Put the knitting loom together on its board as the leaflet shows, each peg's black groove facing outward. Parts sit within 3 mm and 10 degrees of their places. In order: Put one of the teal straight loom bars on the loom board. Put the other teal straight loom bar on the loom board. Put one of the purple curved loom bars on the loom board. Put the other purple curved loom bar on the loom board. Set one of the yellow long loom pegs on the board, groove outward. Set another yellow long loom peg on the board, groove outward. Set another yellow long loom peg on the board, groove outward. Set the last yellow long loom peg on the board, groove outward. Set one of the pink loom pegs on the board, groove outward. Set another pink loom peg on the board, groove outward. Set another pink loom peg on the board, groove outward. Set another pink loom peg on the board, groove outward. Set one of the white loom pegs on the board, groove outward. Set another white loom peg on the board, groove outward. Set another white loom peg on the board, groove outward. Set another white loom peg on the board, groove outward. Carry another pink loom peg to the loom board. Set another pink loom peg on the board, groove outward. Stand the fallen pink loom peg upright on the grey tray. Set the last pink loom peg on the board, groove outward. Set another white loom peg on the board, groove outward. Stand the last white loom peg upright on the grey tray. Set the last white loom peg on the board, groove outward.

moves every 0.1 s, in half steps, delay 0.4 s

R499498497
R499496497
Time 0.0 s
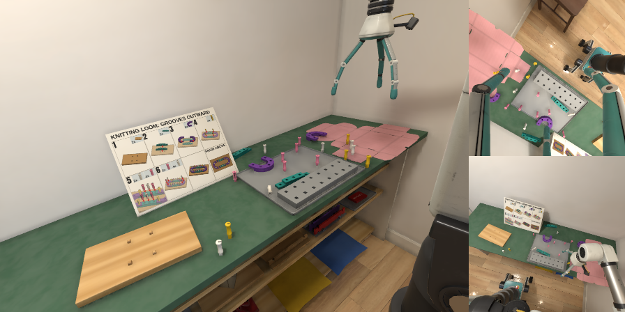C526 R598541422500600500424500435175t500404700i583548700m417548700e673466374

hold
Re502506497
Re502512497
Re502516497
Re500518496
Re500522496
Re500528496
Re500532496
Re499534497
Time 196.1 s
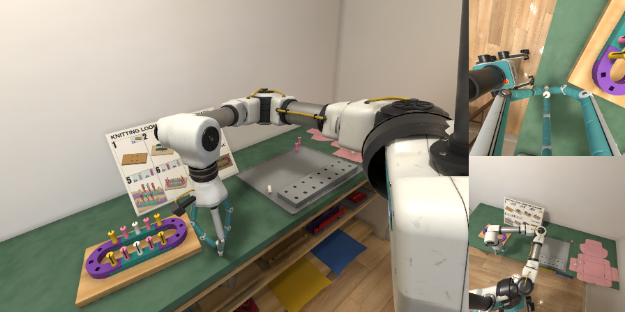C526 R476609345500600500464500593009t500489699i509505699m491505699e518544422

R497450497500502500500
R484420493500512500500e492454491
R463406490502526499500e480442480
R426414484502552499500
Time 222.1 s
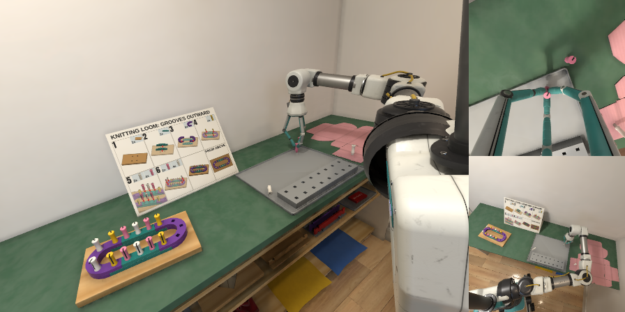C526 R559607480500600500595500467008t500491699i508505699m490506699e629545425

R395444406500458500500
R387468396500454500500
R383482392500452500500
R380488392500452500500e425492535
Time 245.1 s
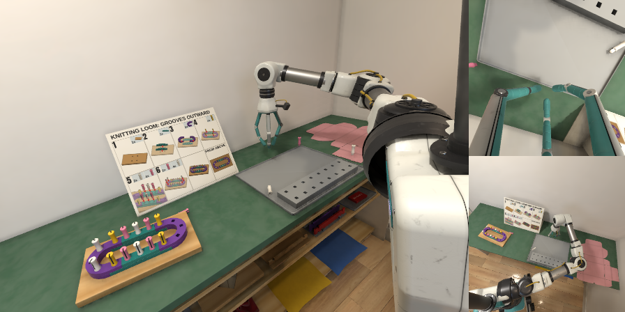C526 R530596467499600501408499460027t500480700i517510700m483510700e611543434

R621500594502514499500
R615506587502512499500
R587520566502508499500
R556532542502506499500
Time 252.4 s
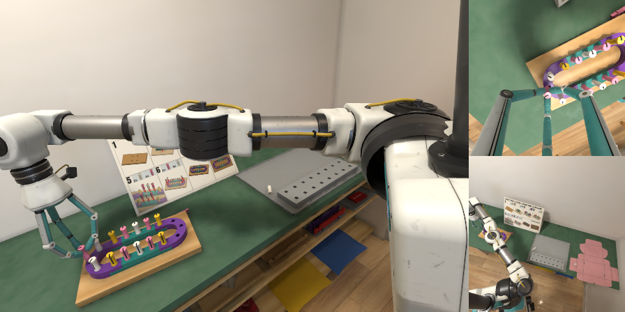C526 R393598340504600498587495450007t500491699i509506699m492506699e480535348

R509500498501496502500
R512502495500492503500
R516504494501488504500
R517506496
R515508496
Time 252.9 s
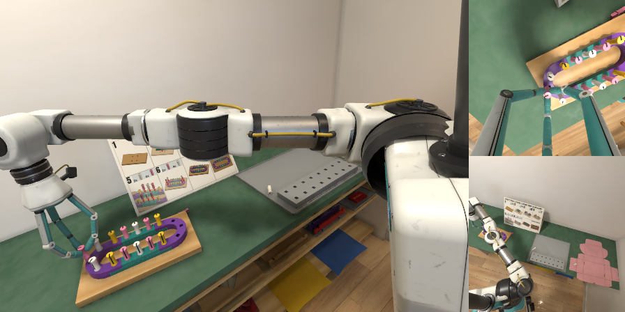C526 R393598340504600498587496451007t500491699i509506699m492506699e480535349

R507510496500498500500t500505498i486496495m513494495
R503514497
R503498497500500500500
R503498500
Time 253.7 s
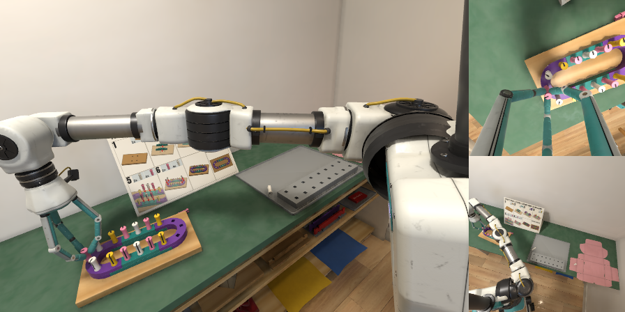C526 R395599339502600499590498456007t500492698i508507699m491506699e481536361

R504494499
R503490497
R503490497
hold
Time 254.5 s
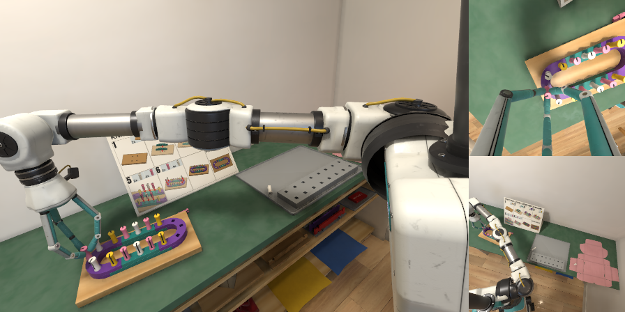C526 R395598339502600499590498455007t500491698i508507699m491506699e481535361

hold
R506498498
hold
hold
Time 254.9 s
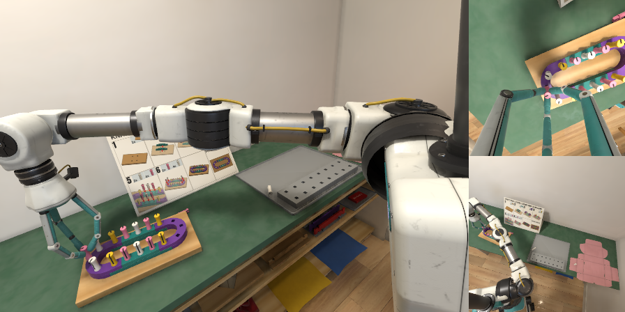C526 R395598339502600499590498455007t500491699i509506699m491506699e481535360

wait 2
R500500497500498497500
R497504497501494492500
R499506496501492492500
R503508495
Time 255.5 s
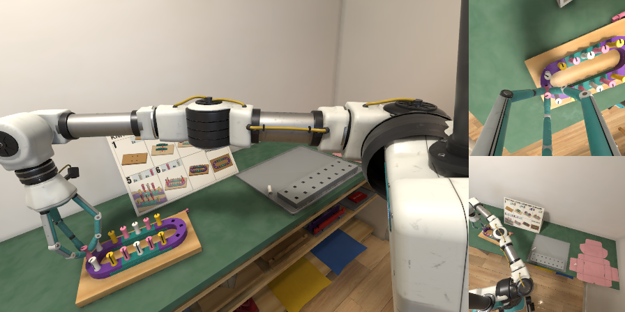C526 R396598339502600499590498455007t500491699i509506699m491506699e481535361

R507510499
R507512502
R507498499
hold
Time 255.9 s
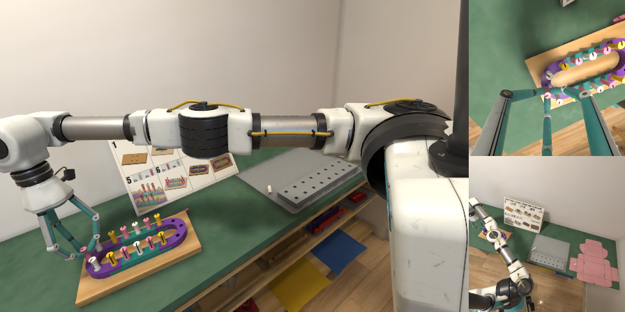C526 R395599339506600498591494458007t500491699i509506699m491506699e480535351

hold
hold
hold
hold
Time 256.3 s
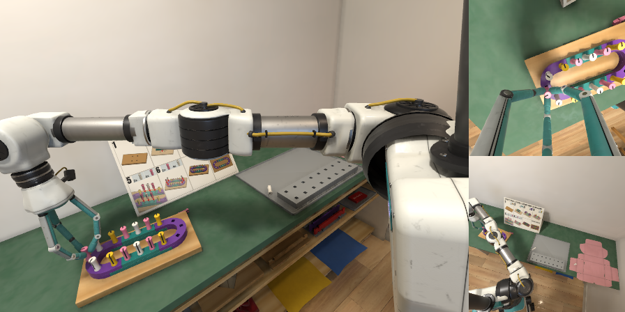C526 R395599339506600499591494459007t500491699i509506699m492506698e480535350

R506494498
R506488498
R506488498
hold
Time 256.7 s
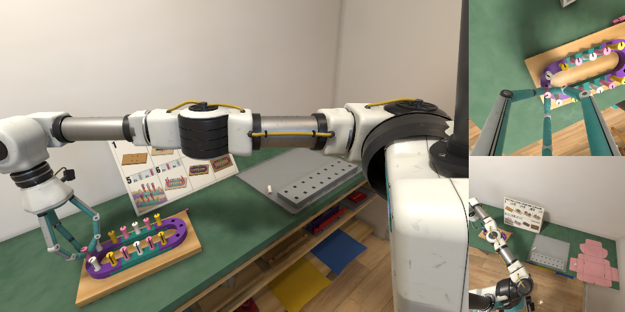C526 R395599339506600499591494459007t500491699i509506699m492506698e480535350

hold
hold
hold
hold
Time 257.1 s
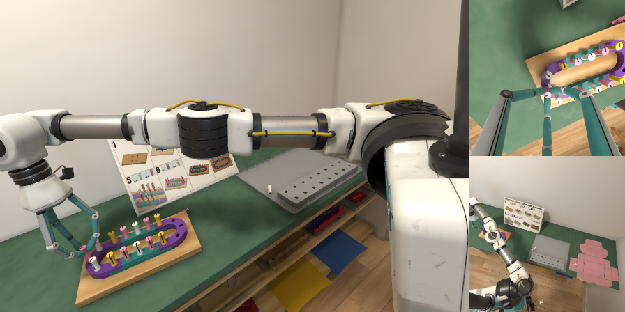C526 R395597339506600499591494459007t500491699i509506699m492506698e480535349

R506502498494504500500m513495496
R507508499492506499500
R507512499492506499500
R507512502
R507512499
R506498498
hold
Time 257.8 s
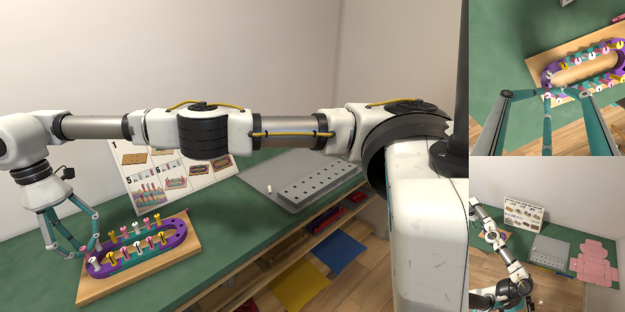C526 R395598339506600496590492457007t500491699i509506699m491506699e480536350

hold
hold
hold
hold
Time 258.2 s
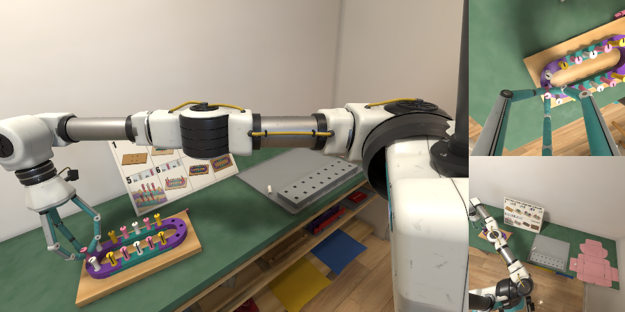C526 R395599339506600494590492456007t500491699i509506699m491506699e480536351

hold
R506500498
R506502498
hold
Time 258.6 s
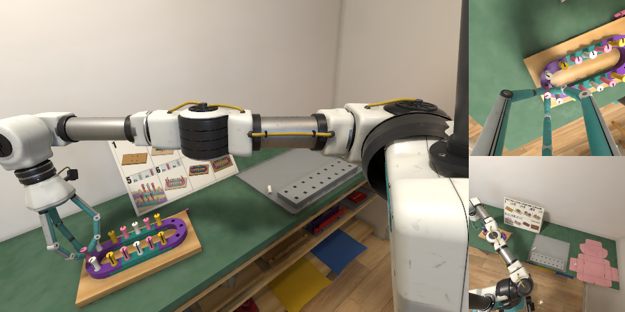C526 R395599339506600494590492456007t500491699i509506699m491506699e480536350

hold
hold
R506504498
R506502498
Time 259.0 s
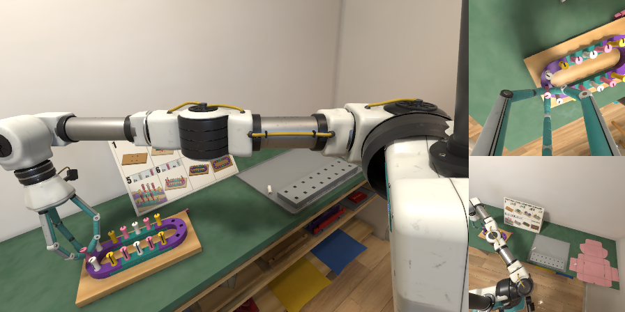C526 R395599339506600494590492456007t500491699i509506699m491506699e480536349

R509500498
hold
R506498498
R502498499
R502498496
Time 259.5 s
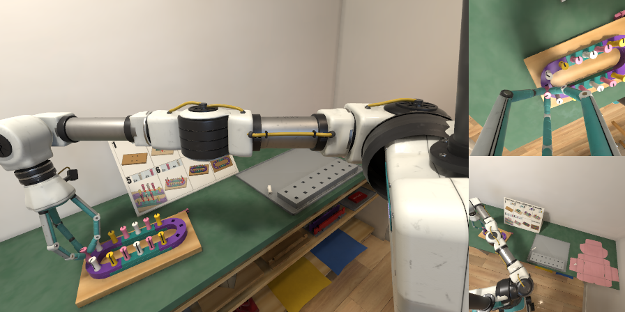C526 R395599339506600494590492456007t500491699i509506699m491506699e480536350

R505496496
R507496502m515495495
R507498499
R507500499
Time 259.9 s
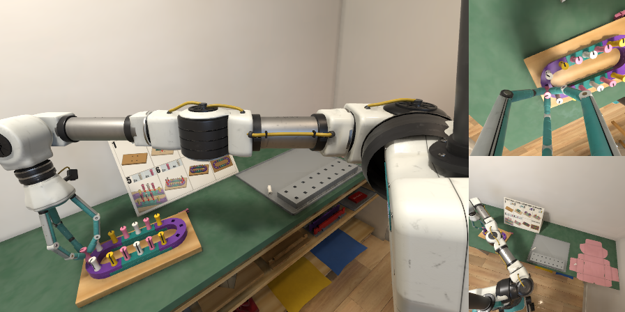C526 R395599339506600494590492456007t500491699i509506699m491506699e480535346

R507502496
R507504496
R509506498
hold
R508504501
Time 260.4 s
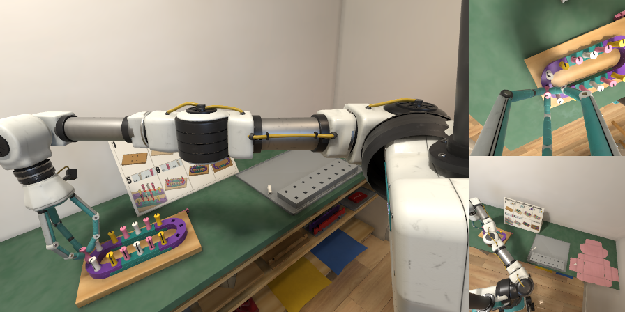C526 R395599339506600494590492456007t500491699i509506699m492506699e480535345

R507502502
R508500504
hold
R510498499
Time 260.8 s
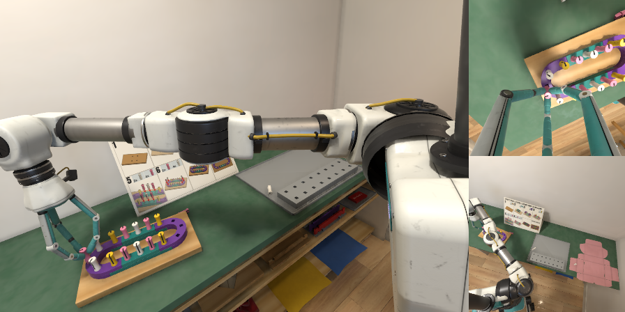C526 R395599339506600494590492456007t500491699i509506699m492506699e480536346

R510496497
R507498496
R506496495
R508496494
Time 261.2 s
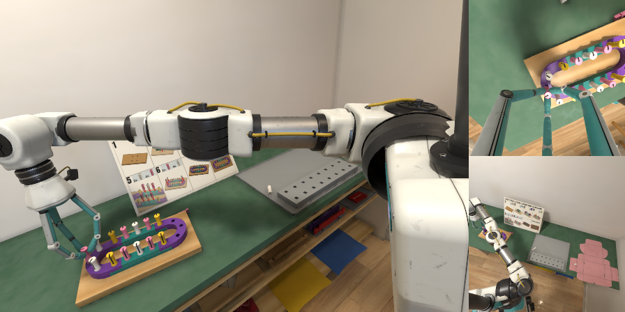C526 R395599339506600494590492456007t500491699i509506699m492507699e480536351

R508496494m513494494
R507500496
R506502498
R506504498
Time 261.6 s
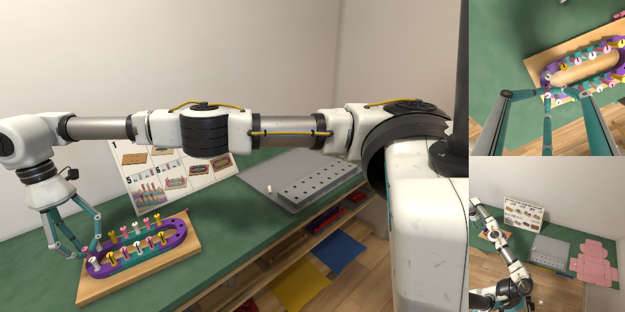C526 R395599339506600494590492456007t500491699i509506699m492507699e480536352

R507504499
R506506498
hold
R506504500
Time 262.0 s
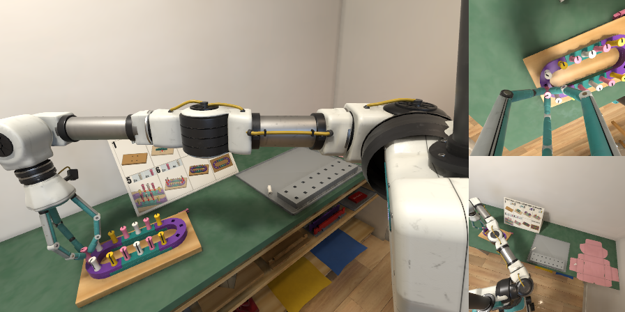C526 R395599339506600494590492456007t500491699i509506699m492506699e480536352

hold
hold
hold
hold
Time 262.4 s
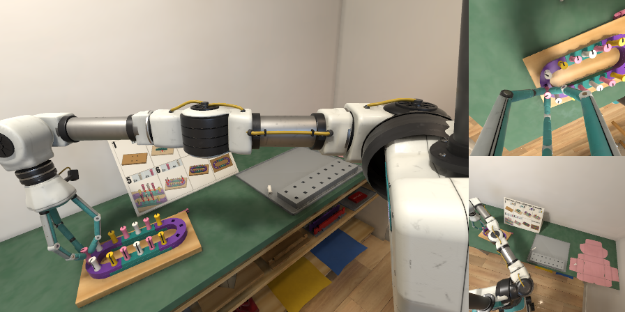C526 R396599339506600494590492456007t500491699i509506699m492506698e480536353

hold
hold
hold
hold
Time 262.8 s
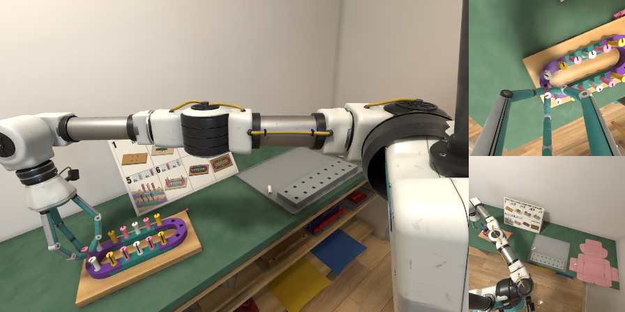C526 R396599339506600494590492457007t500491699i509506699m492506698e480536354

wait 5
R504502499
R503502497
R500500494
R500498494
Rm513495496
R503496497
R504498499
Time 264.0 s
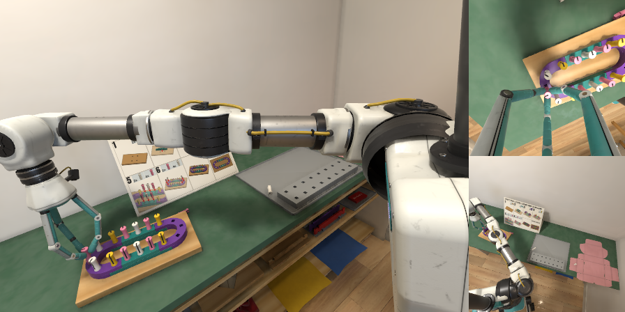C526 R396599339506600494590492456007t500491699i509506699m492506698e480536351

R506500498
R507502496
R509504498
hold
